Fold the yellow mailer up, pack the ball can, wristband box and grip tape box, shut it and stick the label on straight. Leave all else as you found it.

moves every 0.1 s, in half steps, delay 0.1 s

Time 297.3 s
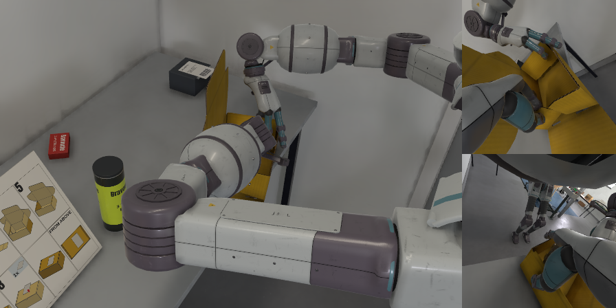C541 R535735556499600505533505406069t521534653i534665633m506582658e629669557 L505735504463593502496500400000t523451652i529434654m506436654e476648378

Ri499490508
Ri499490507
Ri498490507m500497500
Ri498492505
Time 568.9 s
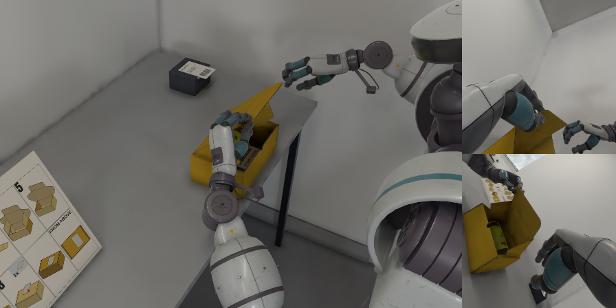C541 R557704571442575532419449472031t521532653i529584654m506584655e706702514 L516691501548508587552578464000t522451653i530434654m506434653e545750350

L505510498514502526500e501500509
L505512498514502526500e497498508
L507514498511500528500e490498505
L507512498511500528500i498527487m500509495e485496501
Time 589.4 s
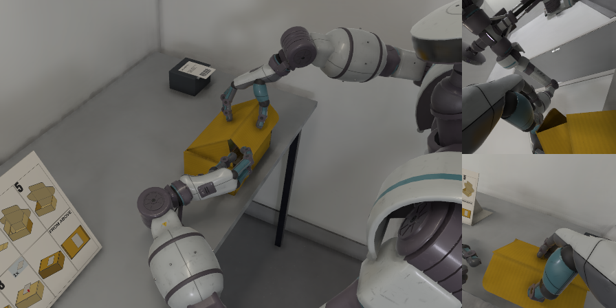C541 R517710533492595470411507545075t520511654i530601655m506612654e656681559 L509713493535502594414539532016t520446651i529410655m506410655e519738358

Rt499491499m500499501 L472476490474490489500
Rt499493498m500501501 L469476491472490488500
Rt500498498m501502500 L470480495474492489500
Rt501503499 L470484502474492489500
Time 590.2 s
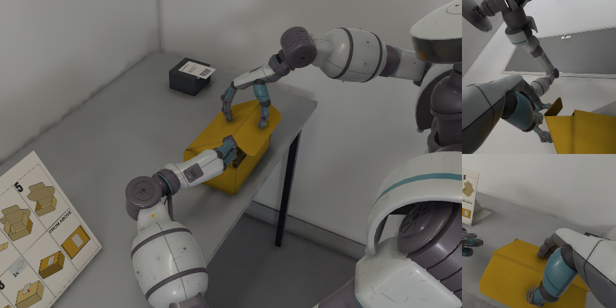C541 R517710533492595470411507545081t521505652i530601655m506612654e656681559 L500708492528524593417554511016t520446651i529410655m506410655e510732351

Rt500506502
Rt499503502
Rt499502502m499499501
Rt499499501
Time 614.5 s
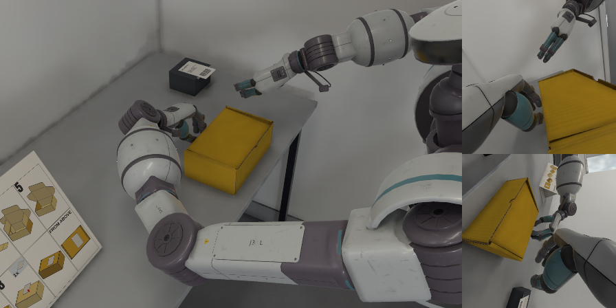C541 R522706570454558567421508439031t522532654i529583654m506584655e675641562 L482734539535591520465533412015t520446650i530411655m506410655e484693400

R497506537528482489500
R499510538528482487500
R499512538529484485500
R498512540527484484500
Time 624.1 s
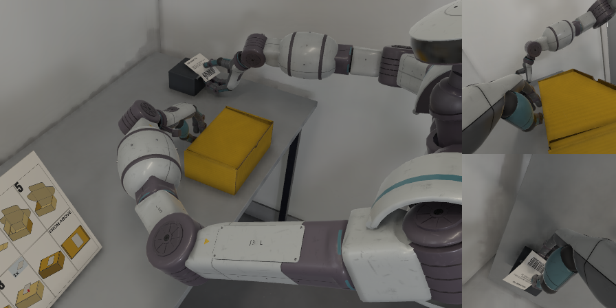C541 R490733632418521553518598491030t521533653i530583655m505584654e630681563 L482734539535591520465533412015t520446650i530411655m506410655e484693400

hold
hold
hold
Rm501500500
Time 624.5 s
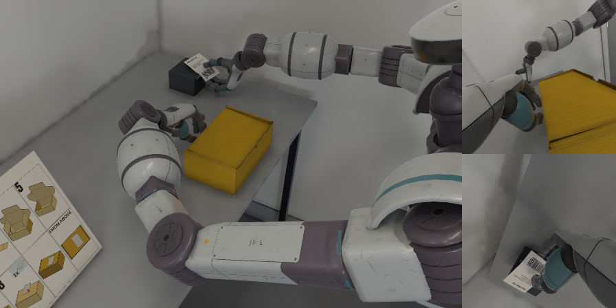C541 R490733632418521553518598491029t521533653i530583655m505582654e630681563 L482734539535591520465533412015t520446650i530411655m506410655e484693400

Rt502514500i500491500m500499500
Rm500490501
Ri500491500
Ri500491500
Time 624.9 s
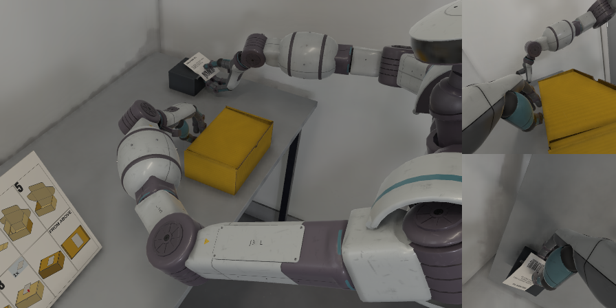C541 R490733632418521553518598491015t522543653i530576655m506580655e630681563 L482734539535591520465533412015t520446650i530411655m506410655e484693400

Ri500494500
hold
hold
hold
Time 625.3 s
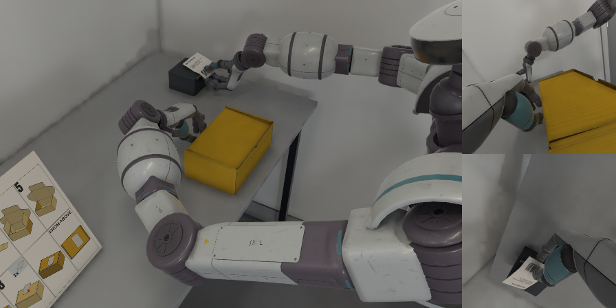C541 R490733632418521553518598491003t523547653i530568655m506572655e630681563 L482734539535591520465533412015t520446650i530411655m506410655e484693401

hold
hold
hold
hold
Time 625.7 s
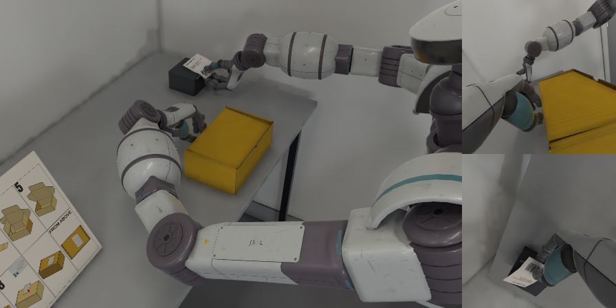C541 R490733632418521553518598491003t523547653i530568655m506572655e630681563 L482734539535591520465533412015t520446650i530411655m506410655e484693401

Rt501505499m501489496
Rm501486494
hold
Rt500505499m500494497
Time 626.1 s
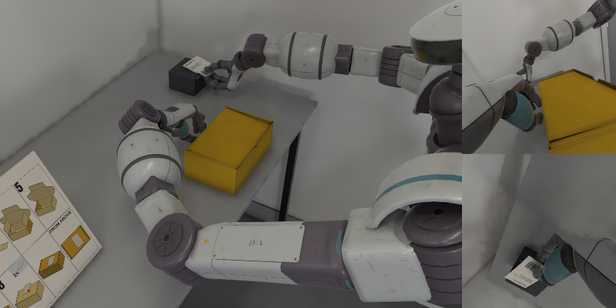C541 R490733632418521553518598491000t523550653i530569655m506564653e630681563 L482734539535591520465533412015t520446650i530411655m506410655e484693401

Rt500507498
Rt500510497i499498499
Rt500511496i499497499
Rt500511495i499495498
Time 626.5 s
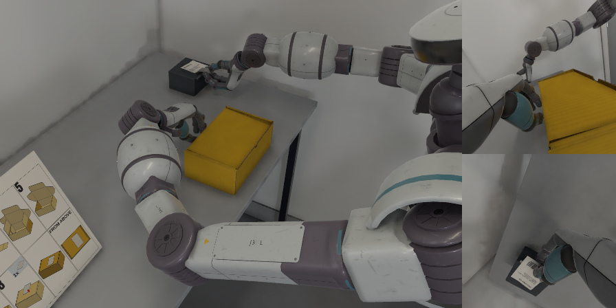C541 R490733632418521553518598491000t523551652i530570655m506561651e630681563 L482734539535591520465533412015t520446650i530411655m506410655e484693400

Rt500510495i499494498
hold
hold
hold
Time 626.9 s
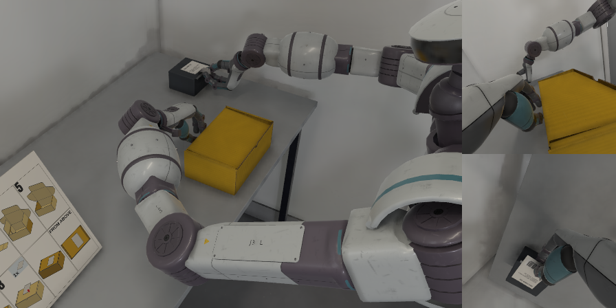C541 R490733632418521553518598491000t523553651i529570655m506560651e630681563 L482734539535591520465533412015t520446650i530411655m506410655e484693400

hold
hold
hold
R503500499
hold
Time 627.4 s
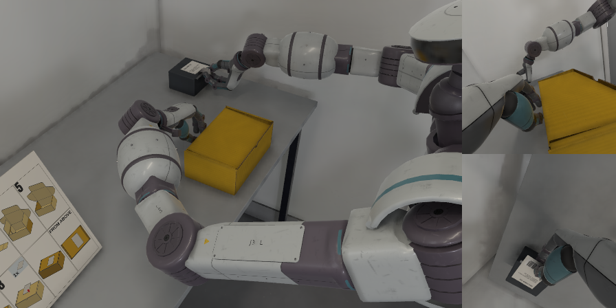C541 R490733632418521553518598491000t523554651i529570655m506560651e630681563 L482734539535591520465533412015t520446650i530411655m506410655e484693400

hold
R500496500 L495494502
R498490499499500497500 L490488505
R498488499 L488484504
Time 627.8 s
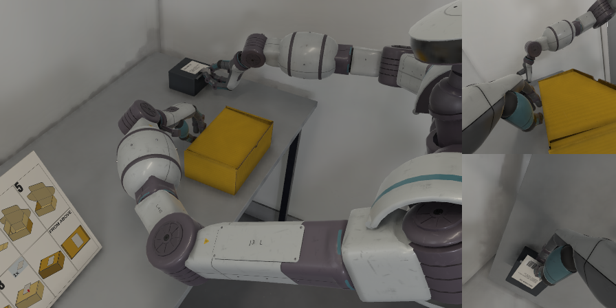C541 R490733632418521553518598491000t523554651i529570655m506560651e630681563 L481734540535591520465533412015t520446650i530411655m506410655e484693401

R500488500499500497500 L489484502
R500486500497500497500 L491482501
R500482500497500497500 L494478500
R500480500499500497500 L497476497499500502500
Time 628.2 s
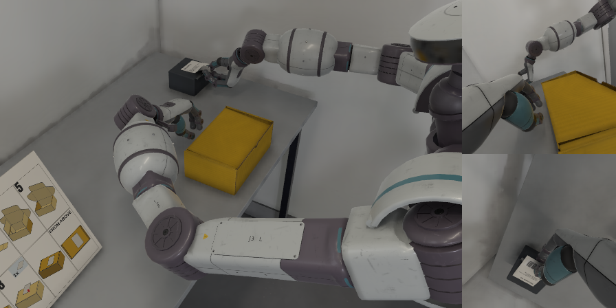C541 R489730632418523552520597489000t523554651i529570655m506560651e629680563 L479730540535591520465533412015t520446650i530411655m506410655e483690402

R503478499499500497500 L499474496499502504500
R503472499499500497500 L499468496498502506500
R503470497499500496500 L499464496498502506500
R502470494 L500460494498502506500
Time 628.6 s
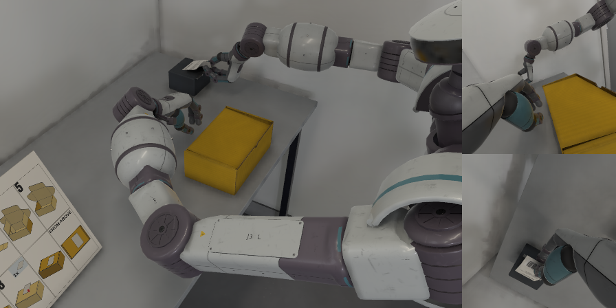C541 R490726632419525552522597488000t523554651i529570655m506560651e629678564 L478725539533592519463531412015t520446650i530411655m506410655e481687401

R505472493499500497500 L503460492498502506500
R505474491 L502462494498502506500
R507474488498498499500 L502468494498502506500
R509476482498498499500 L505474491497502508500
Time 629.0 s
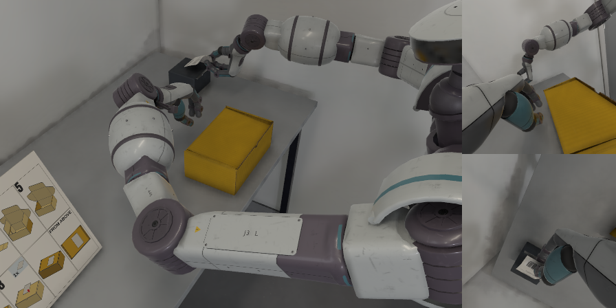C541 R491720631419527552524596488000t523554651i529570655m506560651e630675565 L479716538529594517461528413015t520446650i530411655m506410655e478682400

R515474478499498497500 L508476490497500508500
R519476471499498497500 L516478486497500508500
R518476468 L521480484497502508500
R519478464498498499500 L521480482497502509500
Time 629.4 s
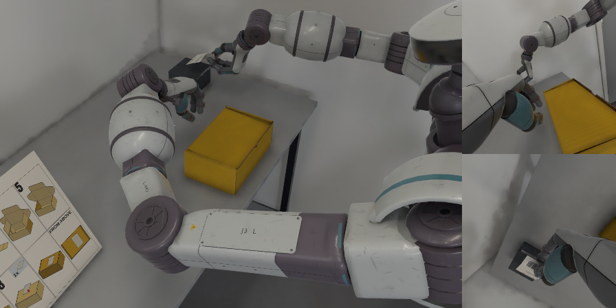C541 R494714626419529551526596487000t523554651i529570655m506560651e635672566 L480711536524596515459524412015t520446650i530411655m506410655e475678397

R522480463 L523482483495502507500
R521482461498498499500 L523484485495500507500
R521484461499498497500 L522488487497500508500
R518486457499498497500 L519490490497502508500
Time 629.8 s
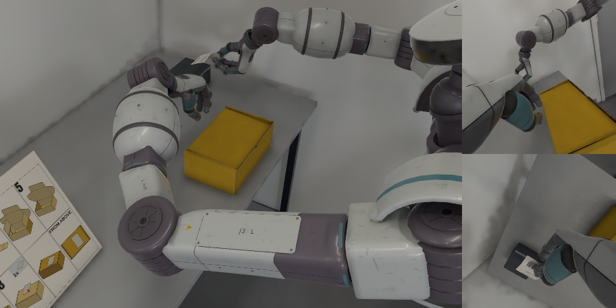C541 R498710618418529550526596486000t523554651i529570655m506560651e641669566 L485708532518598512457519412015t520446650i530411655m506410655e472675393

R518488457498498499500 L516494491497502508500
R516492455498498499500 L513496492498500506500
R518494457498498499500 L513496492498500506500
R512496472
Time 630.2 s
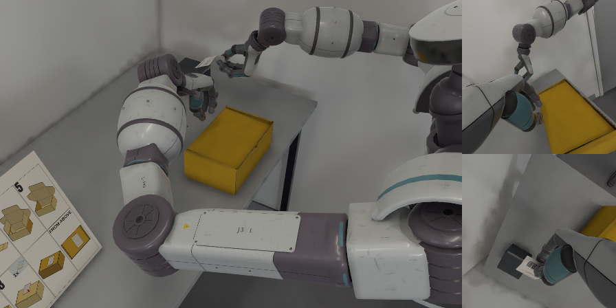C541 R502707608418531549527595486000t523554651i529570655m506560651e647666566 L488706530512599511455515412015t520446650i530411655m506410655e471673392

R505498491
L500502500
hold
hold
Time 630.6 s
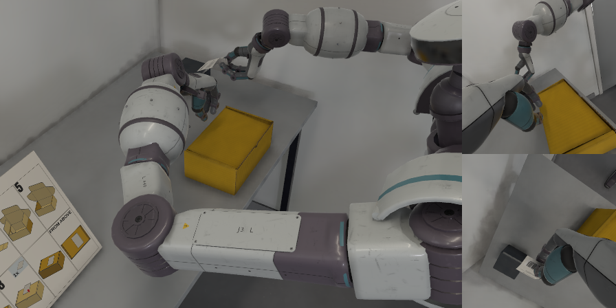C541 R504707604418531548527595486000t523554651i529570655m506560651e649665566 L489706529511599510455514412015t520446650i530411655m506410655e471672391

hold
hold
L501500498
hold
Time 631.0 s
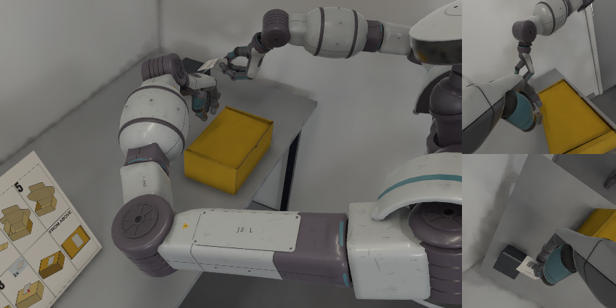C541 R504707605418531548527595486000t523554651i529570655m506560651e649664566 L489706529511599510455514412015t520446650i530411655m506410655e471672391

L500500500
hold
hold
R504494476499500497500
R509488452
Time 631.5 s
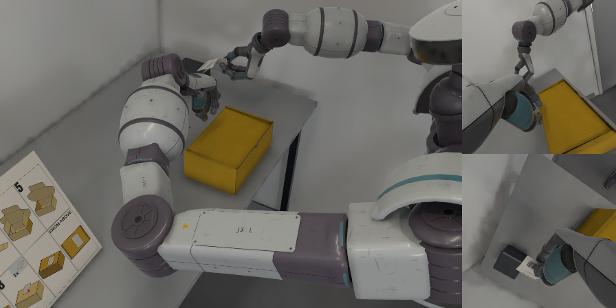C541 R504707605418531548527595486000t523554651i529570655m506560651e649664566 L489706529511599510455514412015t520446650i530411655m506410655e470672391

R512484445499500497500
R512486445497498497500
R509490446497498497500
R511492447498500495500
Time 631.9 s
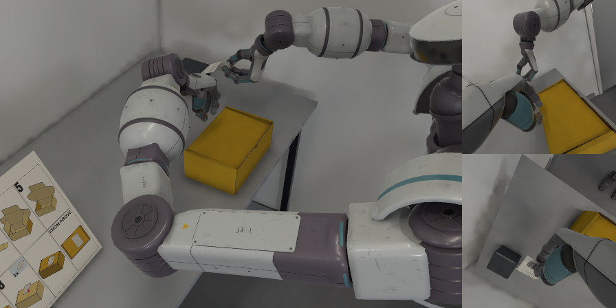C541 R506704594418533547530594485000t523554651i529570655m506560651e651663566 L489706529511599510455514412015t520446650i530411655m506410655e471672391

R510492448
R508492448499498497500
R508494448497498497500
R508494448
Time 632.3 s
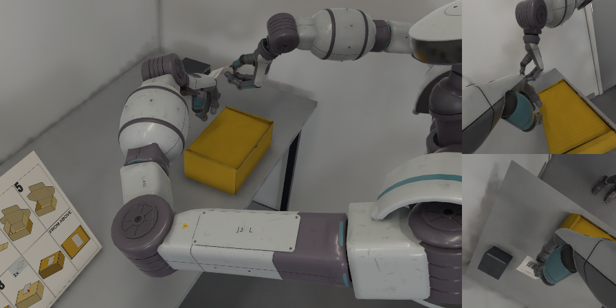C541 R508703582419536547532593484000t523554651i529570655m506560651e651662566 L489706529511599510455514412015t520446650i530411655m506410655e471672391

R508498448497500497500
R509502446498500495500
R509502446
R510500444499500497500
